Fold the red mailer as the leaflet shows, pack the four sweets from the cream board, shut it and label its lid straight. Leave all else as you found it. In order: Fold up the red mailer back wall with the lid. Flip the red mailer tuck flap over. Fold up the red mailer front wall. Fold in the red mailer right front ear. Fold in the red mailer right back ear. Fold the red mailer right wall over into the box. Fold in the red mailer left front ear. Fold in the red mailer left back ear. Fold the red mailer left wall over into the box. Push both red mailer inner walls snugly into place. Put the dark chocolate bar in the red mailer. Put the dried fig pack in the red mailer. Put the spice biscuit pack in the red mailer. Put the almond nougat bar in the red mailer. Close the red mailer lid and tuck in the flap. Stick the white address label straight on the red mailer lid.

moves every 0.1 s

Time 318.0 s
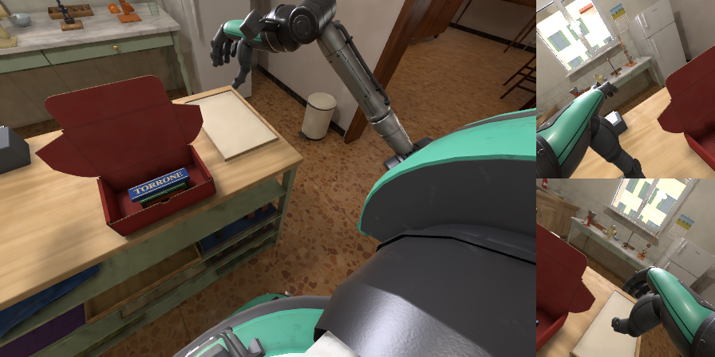C551 R482555369460590517438459567052t515513624i521579625m504581625r487581622l472582609e578571313 L381555304501590543536540416096t516536606i521371607m504370608r487369604l470376585e390566191 E467548

E592479
E615473
E619472
E605475
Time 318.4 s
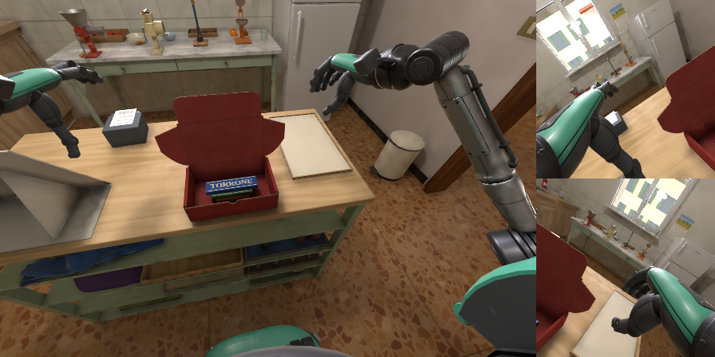C547 R541557363471590532471459587052t515513624i521579625m504581625r487581622l472582609e605573272 L422557346519590539497540409096t516536606i521371607m504370608r487369604l469375583e383568239 E492542

E573483
hold
hold
L500500500
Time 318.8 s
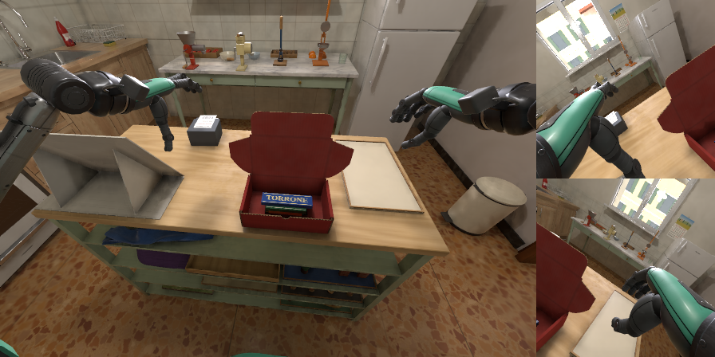C543 R573558348480590539494459591052t515513624i521579625m504581625r487581622l472582609e612574244 L453558361528590533475540412096t516536606i521371607m504370608r487369604l469375583e389569266 E506539

hold
hold
hold
R498499501t500501500r500499500l500499500 L500501500499500500500r500500501l500501501
R487496505499501500500t500506500i500494500m500494500r500493500l500494500 L499508498495501498500t499494506i500506505m500506505r500506506l502505506
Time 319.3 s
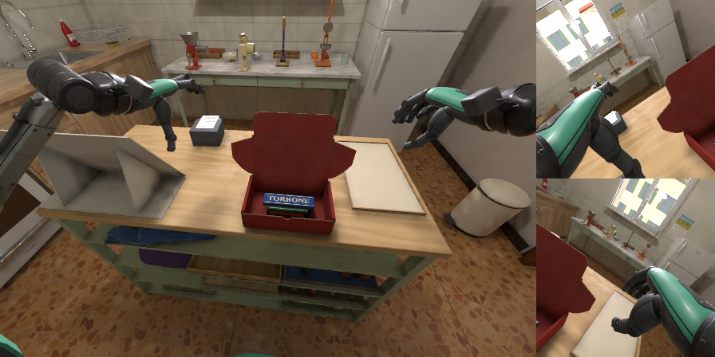C543 R573558348480590539494459591052t515513624i521579625m504581625r487580622l472582609e612574244 L454558361528590533474540412096t516536606i521371607m504370608r487369604l469375583e390569267 E506539

R473493511497503500500t500512500i500489500m500489500r500488500l500489500 L498516497491502496500t500488510i500512510m500512510r500512510l503510510
R460490517495505500500t500504500i500496500m500495500r500495500l500495500 L497524497486503495500t500489509i500512510m500512510r500513510l502509509
R451487520494505500500t500511498i500495499m500498499r500496499l500496500 L497529497483503494500t500491506i500512509m500512509r500513509l501509508
R447485521494505500500t500501500i500498500m500498500r500498500l500498500 L501530502484503494500t500495503i500513508m500513508r500512508l500508507
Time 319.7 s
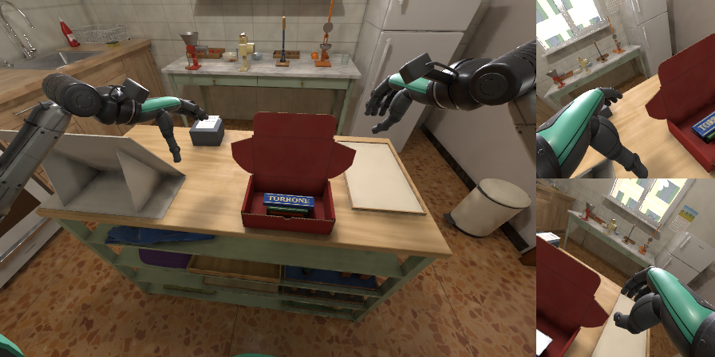C543 R558554354482592534500466594035t515522624i521572625m504573625r487572622l472574609e605572261 L454567359535593514473525407096t515524616i521383618m504383619r487383616l472386594e390570267 E506539

R447485521494506500500t500503500i500497500m500496500l500497500 L505529508486502495500t500496502i500514507m500513506r500513506l500509508
R448485521494506500500 L510521514491501496500t500496502i500516504m500513503r500513503l500511507
R449487521494505500500t501509498i500495499 L512514517495500498500t500495503i500513502m500512501r500512501l501509506
R453494520495505500500t502523493i500488497m500496498 L513510518497499499500t500492504i500510500m500512500r500512500l501509505
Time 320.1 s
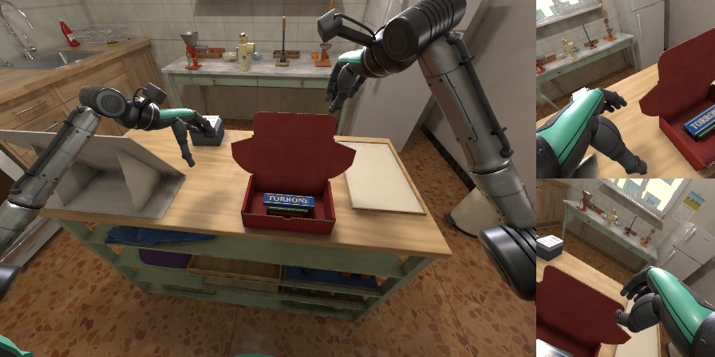C543 R533548364484596525508476597023t516530623i521566625m504569625r487569622l472571609e587564281 L458578364541591499473511405096t515517621i521404625m504402625r487402622l472400605e396573272 E506539

R461504518496504500500t500502500i500499500m499500500 L513510518498499499500t500492504i500510500m500512500r500512500l500510504
R476516513t499491502i500505501m500500501 L513510519498499499500t500488503i500512500m500512500r500512500
R490524509i500507502 L513509519498499499500t500489502i500512500m500512500r500512500l500508502
R498526506500500501500m500500501 L513508519499499499500t500491501i500512500m500512500r500512500l500510501
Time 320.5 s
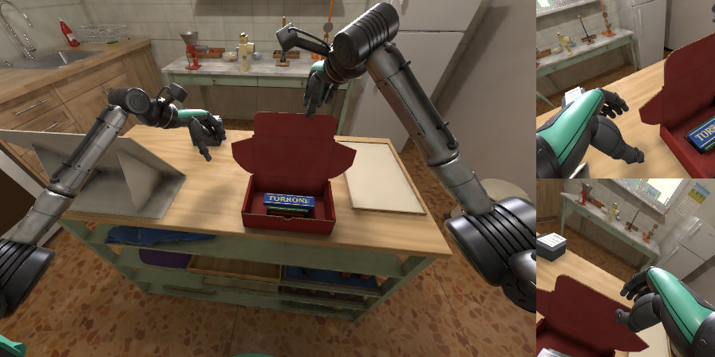C543 R524555370485596523511479597026t515527624i521568625m504568625r487569622l472571609e578563285 L464582372543590496474508404070t515504624i521419625m504417625r487418622l472412609e403574280 E506539

R499522505 L513508518499499499500t500490500i500512500m500512500r500512500l500514500
R498519504 L510508516499499499500t500489500i500510500m500511500r500511500l500512500
R496517504 L507506512499499499500t500489500i500505500m500505500r500505500l500505500
R498511502 L504503506t500489500i500503500m500504500r500503500l500504500
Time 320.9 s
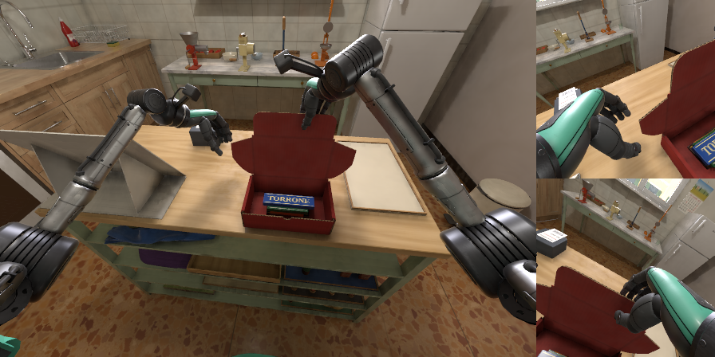C543 R523563371485596522511479597028t515526624i521568625m504568626r487569622l472571609e578567284 L468585378544590494475506403047t515491625i521430625m504429625r487429622l472425609e409574284 E506539

Lt500488500i500501500l500503500
Lt500488500
L500500500t500496500i500503500m500502500
L500500500t501485497i500509498m500504499
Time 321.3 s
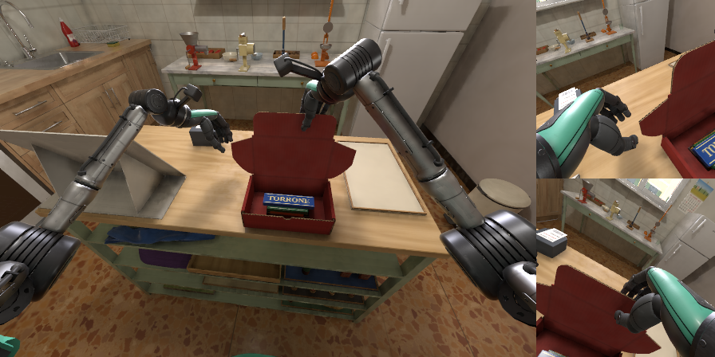C543 R523563371485596523511479597028t515526624i521568625m504568626r487569622l472571609e578568283 L468585379544590495475507403033t515480625i521432625m504432625r487430622l472428609e410574285 E506539

Rt500502501i500497500m500497500r500496500l501497500 Lt500496500i500499500m500499500
Rt500504501i500495500m500494500r500494500l501495500 Lm500498500
Rt500505500i500495500r500494500l500495500 Li500495501
Rt500506500i500494500m500494500r500494500l500495500
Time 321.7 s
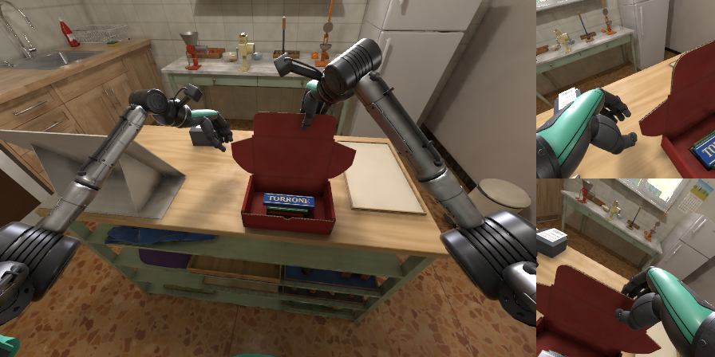C543 R523563371485596523511479597018t515530625i521563626m504563626r487563622l472566609e578568283 L468585379544590495475507403030t515476625i521431625m504430625r487430622l472428609e410574285 E506539

Rt500506500i500494500m500494500r500494500l500495500
Ri500494500m500494500r500494499l500495500
Rt500505500i500494500m500494500r500494499l500495500
Rt500506500i500494500m500494500r500494500l500495500
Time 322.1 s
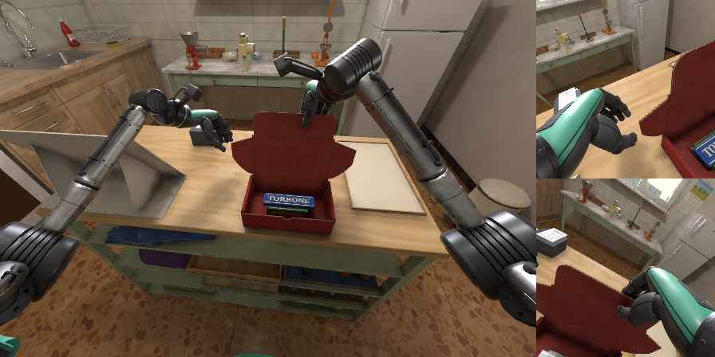C543 R523563371485596523511479597005t515536625i521556626m504555626r487555621l472560609e578568283 L468585379544590495475507403030t515476625i521431625m504430625r487430622l472428609e410574285 E506539

Rt500506500i500494500m500494500r500495500l500494500
Rt500506499m500496499l500494500
Rt500507497i500496498m500498498l500492500
Rt501517493i499492496m500497497r501498499
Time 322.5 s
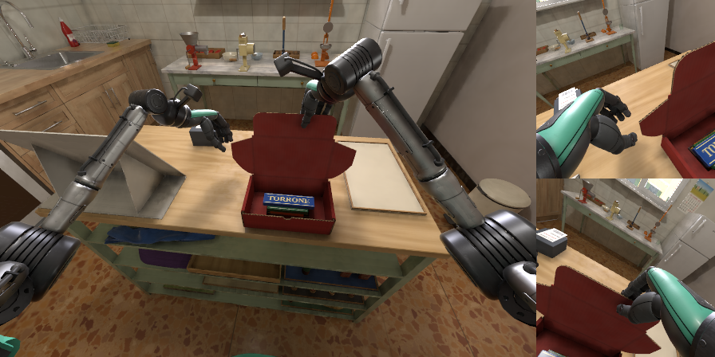C543 R523563371485596523511479597000t515537625i521553626m504552626r487552622l472554610e578567283 L468585379544590495475507403030t515476625i521431625m504430625r487430622l472428609e410574285 E506539

Rt503526488i499488494m501494496r501497499l501498499
Rt503527488l502496499
R500499500500501500500
Ri498488495l502496499
Rm500495498r500497499l503496498
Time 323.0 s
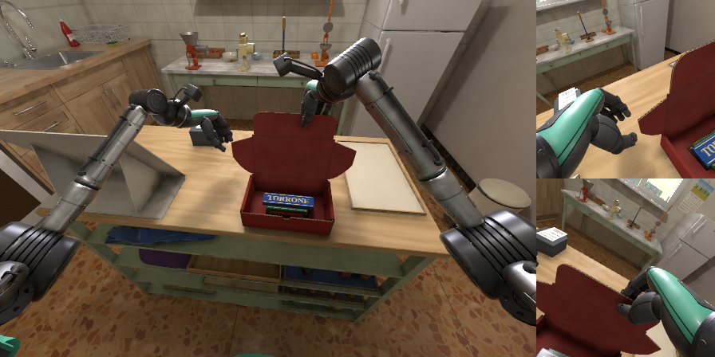C543 R523564371485596522511479597000t516539624i522552625m505552625r488551622l472552610e578567283 L468585379544590495475507403030t515476625i521431625m504430625r487430622l472428609e410574285 E506539

hold
hold
hold
R499498499
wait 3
R500499500
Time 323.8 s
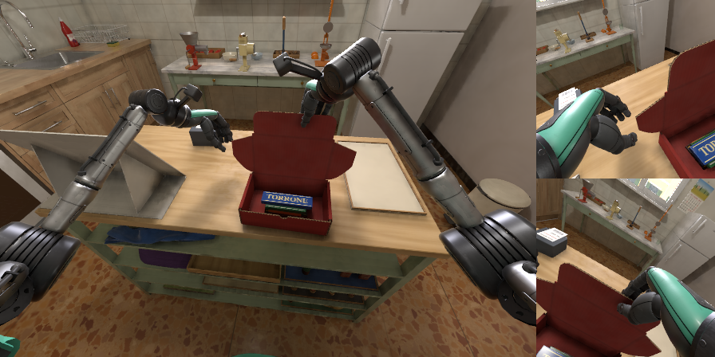C543 R523563371485596522511479597000t515539624i521552625m504552625r487551621l472551610e578567283 L468585379544590495475507403030t515476625i521431625m504430625r487430622l472428609e410574285 E506539

R500501500
R500502500
R500503499
hold
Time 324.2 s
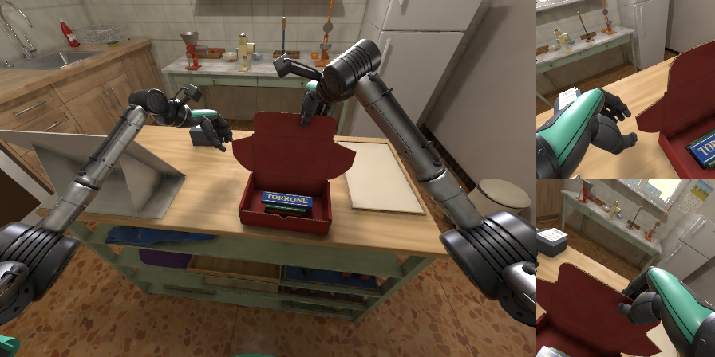C543 R523564371485596523511479597000t516540624i521552625m504552625r487551621l472551610e578568283 L468585379544590495475507403030t515476625i521431625m504430625r487430622l472428609e410574285 E506539

R500503500
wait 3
R500504500 L508504501500502500500
L517508501500503500500
L521510500500504500500
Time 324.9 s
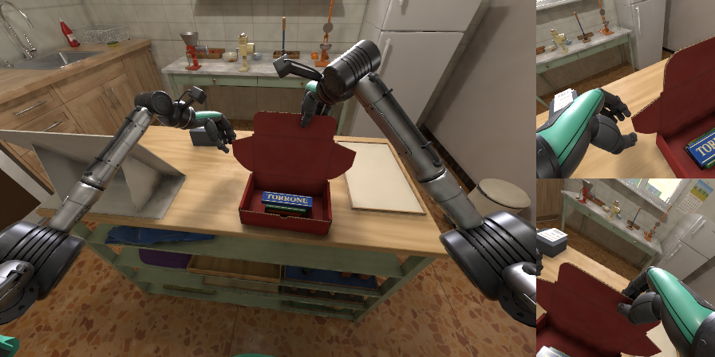C543 R523564371485596523511479597000t516540624i521552625m504552625r487551621l472551610e578568284 L471587379544590494473507404030t515476625i521431625m504430625r487430622l472428609e412574286 E506539

Rt502524489i499487494r501497499l502498499 L518510497501503500500
L506506488501502500500
L496502479502501501500
L495499474506500501500
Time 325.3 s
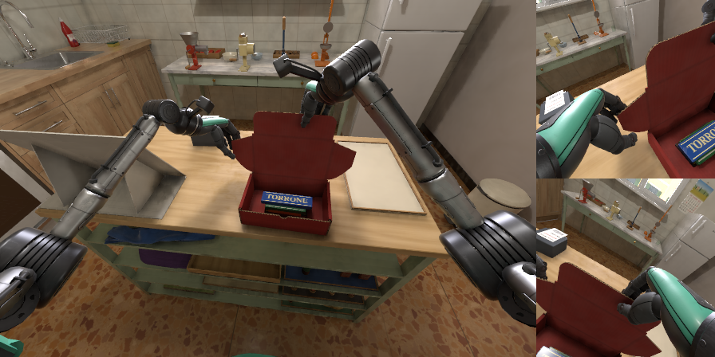C543 R523564371485596523511479597000t516540624i521553625m504552625r488551622l473552610e578568283 L475589374543590494469508405030t515476625i521430626m504430625r487430622l472428609e410577283 E506539

L501500472509499500500
R500504500 L508501473512499500500
L514502475515500500500i500504499
L520503478518499500500
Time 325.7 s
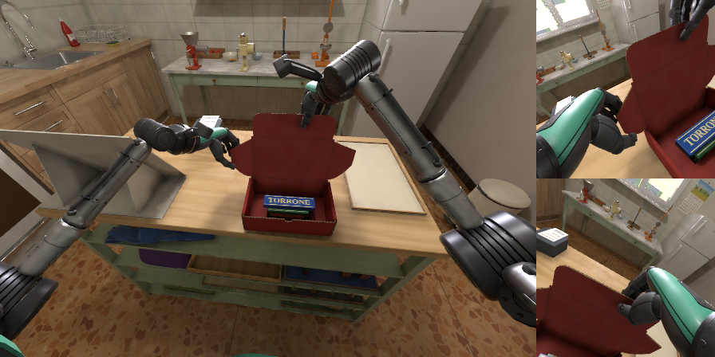C543 R523564371485596522510479597000t515539624i521551625m504552625r487552622l472554610e578568283 L477590364542590511471525408031t515476625i520429626m504430625r487430622l472428609e403582271 E506539

Ri499489495m500496498r501495498 L525503482519498501500i501504499
L529504488519498502500
L531505496519497504500
R501505501 L530505503518495505500
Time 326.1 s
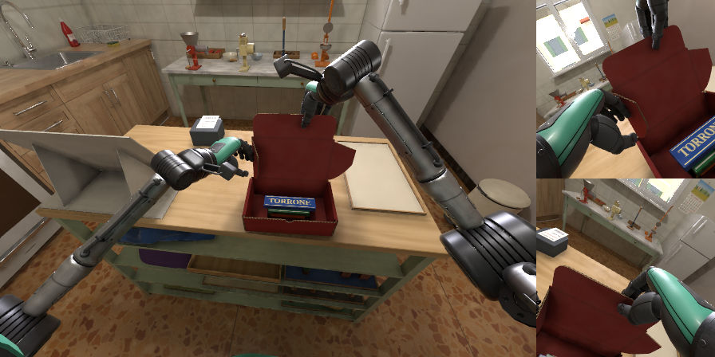C543 R523564371485596522510479597000t515539624i521552625m504552625r488552622l472554610e578568283 L487591360538584538474549417029t515476625i521434624m504430625r487430622l472428609e408591262 E506539

L528505509517493506500i501499501
R500504500 L523504513514493506500i501497501
L519503514510494506500i501497501
L511502511505496504500i500498501m500498501
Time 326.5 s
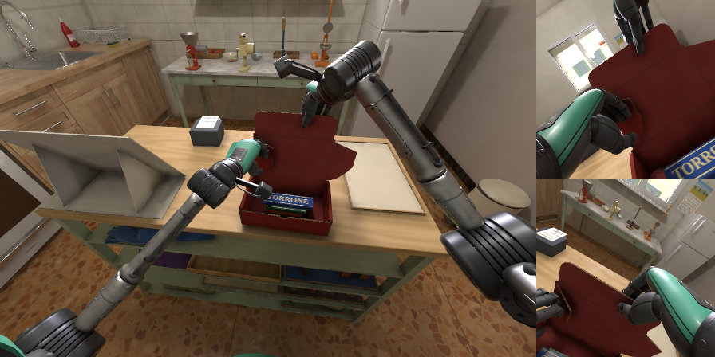C543 R523564372485596523511479597000t515540624i521553625m504552625r488551622l473552610e578568283 L496592365527577558476563426029t515476625i522432625m504433625r487430622l472428609e422599261 E506539

L504501506502498502500i499499500
Rt503523490r500496498 Lm500497501
Lm500497501
Lm500497501
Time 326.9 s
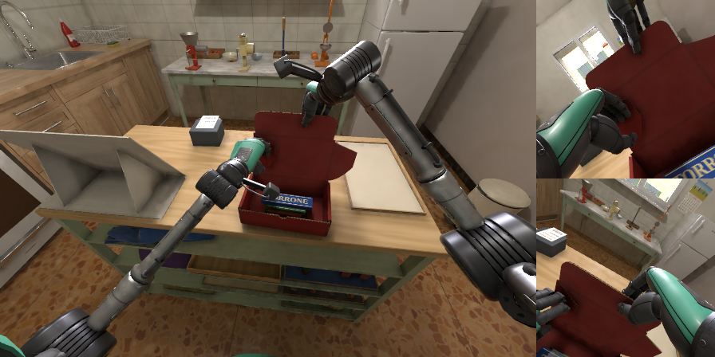C543 R523564372485596523511479597000t515540624i521553625m504552625r487551622l473551609e578568283 L496592366525576560477564427029t515476625i521431625m504432625r487430622l472428609e424600261 E506539

Lm500496501
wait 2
R498505500
hold
R498504500 Lm500496501
L499500501499501500500
R498505500t503522491r501496498l500498499 L495500496497503498500m499495501
L490499491494504496500
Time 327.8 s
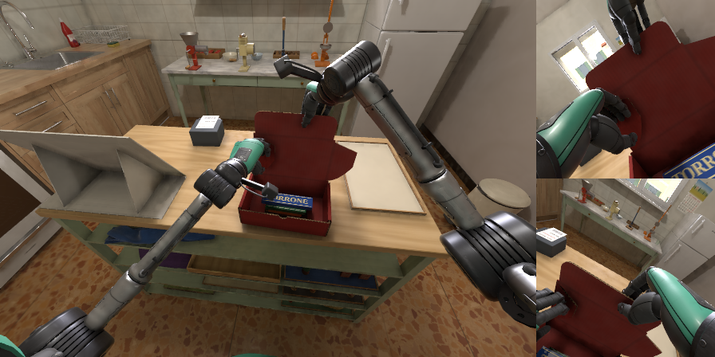C543 R523564372485596523511479597000t515540624i521553625m504552625r487551622l472551609e578568283 L496592365526577558476564427030t515476625i521431625m504430626r487430622l472428609e422599261 E506539

R498504500 L485498489491505495500
L481497491488506494500m500499500
L477497495484507494500m501502499
L473496498483506495500m501503499
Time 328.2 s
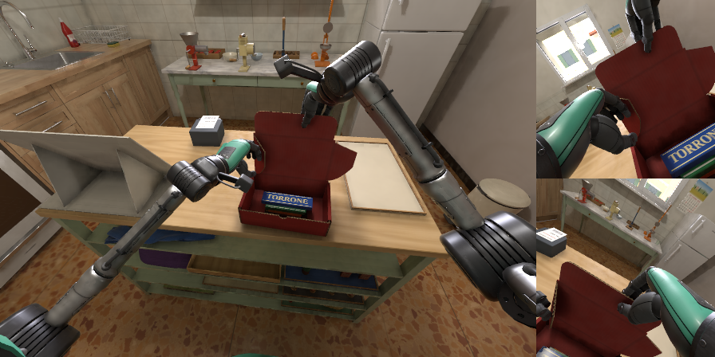C543 R523564372485596523511479597000t515540624i521553625m504552625r487551621l472551609e578568283 L489591360537583542474553419031t515476625i521431625m504428626r487430622l472428609e410593262 E506539

L470492499485505496500
L468486498488504497500m500502500
L472483497
L479485497
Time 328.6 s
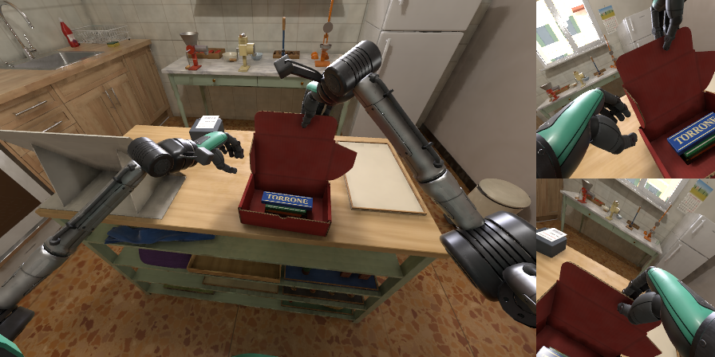C543 R523564371485596523511479597000t515540624i520553625m504552625r487551621l472551609e578568283 L477586358543587526472540413030t515476625i521431625m504431625r487430622l472428609e398583263 E506539

Rm500496499l502497499 L488492498499500500500
hold
hold
hold
hold
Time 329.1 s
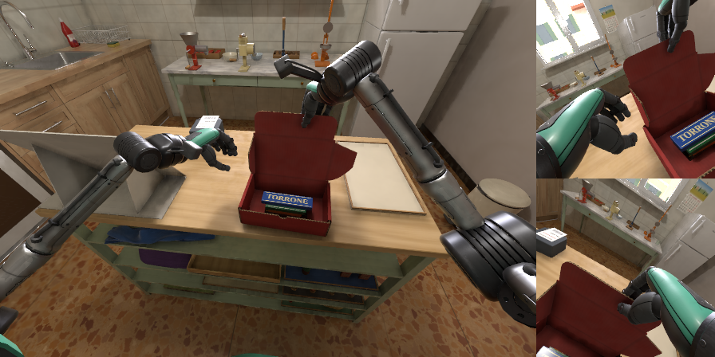C543 R523564371485596523511479597000t515540624i520553625m504552626r487551621l472551609e578568283 L474584358543587525472539412030t515476625i521431625m504431625r487430622l472428609e396581262 E506539

hold
L499500502
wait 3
Rt501512496i500493498m500498499r500498499l501499500 Lt500499500i500501500m500501500r500501500l500501500
Rt500499500i500499500m500499500r500499500l500499500
Ri500501500m500501500r500501500l500501500
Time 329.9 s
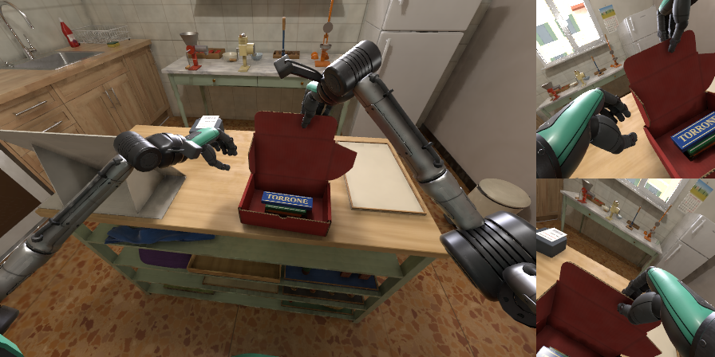C543 R523564371485596523511479597000t515539624i521554626m504552626r487551622l472551610e578568283 L474584358543587525472539412028t515475625i521432625m504432625r487431622l472429609e396581263 E506539

Rt500499500i500502500m500502500r500502500l500502500
Rt500499500i500502500m500503500r500503500
Rt500498500i500503500m500503500r500503500l500503500
Rt500491500i500508500m500510500r501508499l500510500
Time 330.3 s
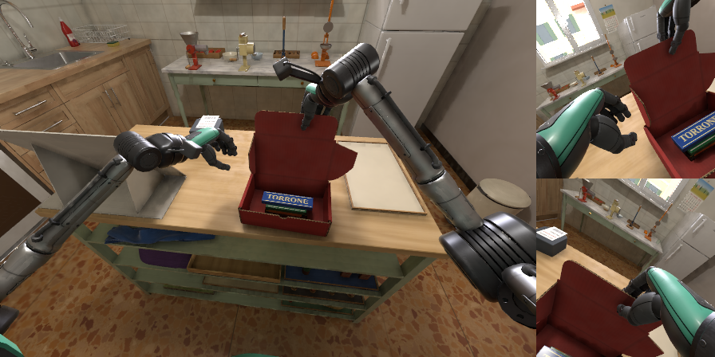C543 R523565371485596522511479597004t515537624i521556626m504555626r487554622l472553609e578568283 L474584358543587525472539412028t515475625i521432625m504432625r487431622l472429609e396581262 E506539

Rt500486500i500513500m500513500r500513500l500515500
R500500500t500483500i500516500m500513499r500517500l500519500
Rt500484500i500516500m500515500r500518501l500515500
Rt500490500m500512500l500513500
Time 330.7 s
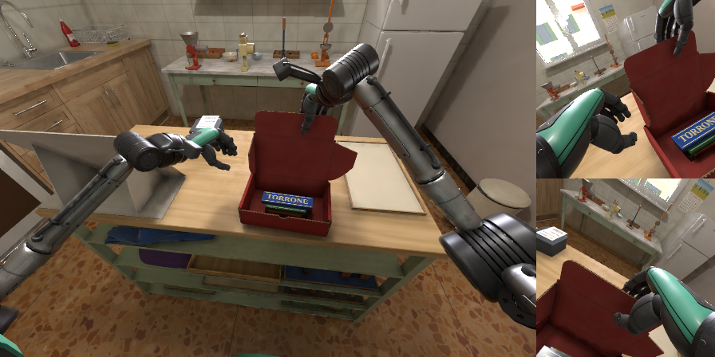C543 R523565371485596522511479597038t515519624i521574626m504571625r487572622l472574610e578568283 L474584358543587525472539412028t515475625i521432625m504432625r487431622l472429609e396581262 E506539

Rm500508500r500508500
Rl501505499
hold
hold
hold
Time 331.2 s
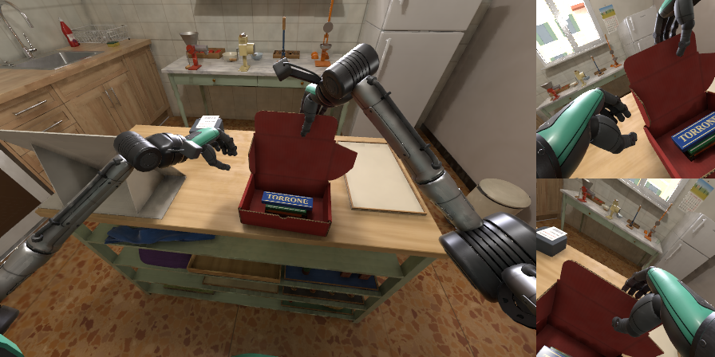C543 R523565371485596522511479597050t515514624i521579626m504579625r487580622l473582609e578568283 L474584358543587525472539412028t515475625i521432625m504432625r487431622l472429609e396581262 E506539

hold
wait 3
R501494498 L501493502499499501500
R502483496 L503481506498497503500
R507474493 L506470510497496506500
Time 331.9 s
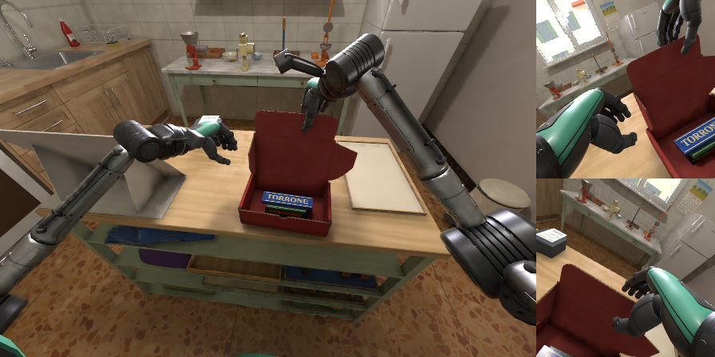C543 R524560370485596523511479597050t515514624i521579626m504579625r487580622l473582609e578567284 L474579360539589524473537411028t515475625i521432625m504432625r487431622l472429609e398580266 E506539

R513471490 L508461513496495507500
R525478487 L509456514495494508500
R540489485 L509455514495494508500
R550498483 L511455514495494508500
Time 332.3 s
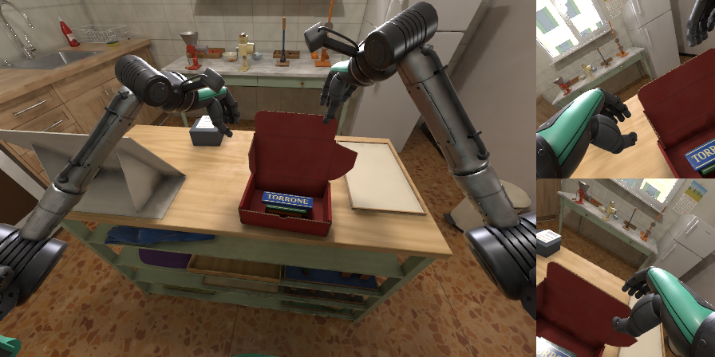C543 R537553365485596523512479597050t515514624i521579626m504579625r487580622l473582609e584565282 L477561366527594521477527406028t515475625i521432625m504432625r487431622l472429609e406573283 E506539

R552501482500499500500 L514455514496494508500
R547506486500492497500 L522463512497495507500
R539513493500482494500 L533477508498497504500
R529518500500474492500 L543490504499499502500
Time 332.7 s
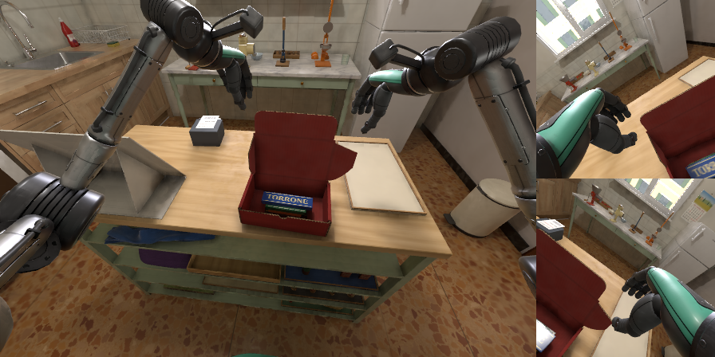C543 R555557360487597521493478597050t515514624i521579626m504579625r487580622l473582609e597569271 L488548370518597517481521404028t515475625i521432625m504432625r487431622l472429609e420561298 E506539

R518520505500471491500 L547497501
R510521508500471491500 L545503500
R507522510501471490500 L539509501
R506522510501470490500 L529515502
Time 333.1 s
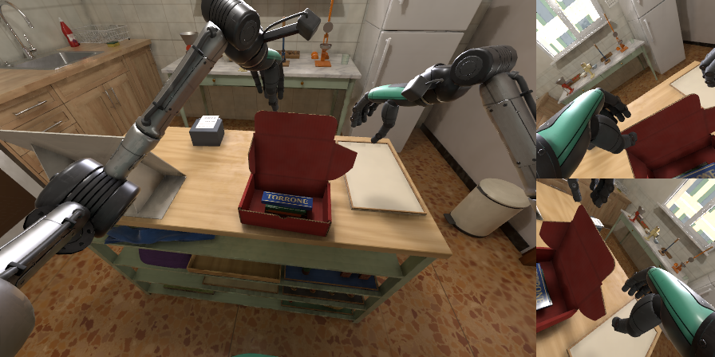C543 R560566363493598516449482584050t515514624i521579626m504579625r487580622l473582609e601568268 L506550371517597517481520404028t515475625i521432625m504432625r487431622l472429609e433559302 E506539

R505521510501470491500 L516521503e505506499
R505521509500470491500 L507523504
R505521509501471490500 L503521504
R505520509501472491500 L503519503
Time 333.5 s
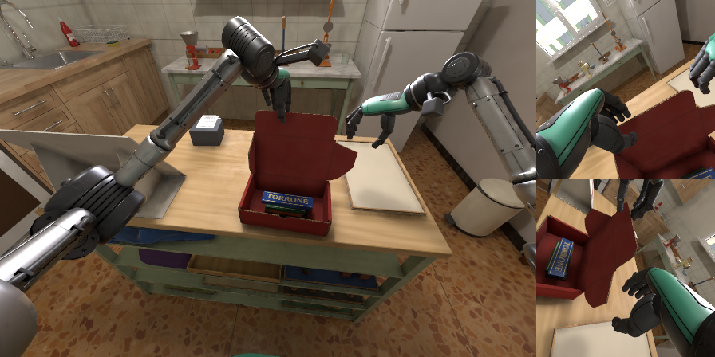C543 R563576367500599515417491554050t515514624i521579626m504579625r487580622l473582609e598564273 L510560372518597517481521404028t515475625i521432625m504432625r487431622l472429609e435562301 E506539

R506519509501473491500 L503518503
R504514506501480493500 L502513502
R502506503501491497500
hold
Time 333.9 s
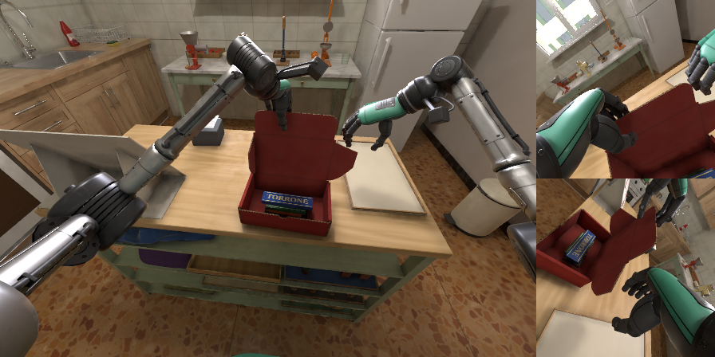C543 R564581369503599516406497534050t515514624i521579626m504579625r487580622l473582609e594561278 L511564373518597517481521404028t515475625i521432625m504432625r487431622l472429609e435564300 E506539

R500498499500500500500
R500499499
hold
L500500500
R500500500
R500501501 L501499499
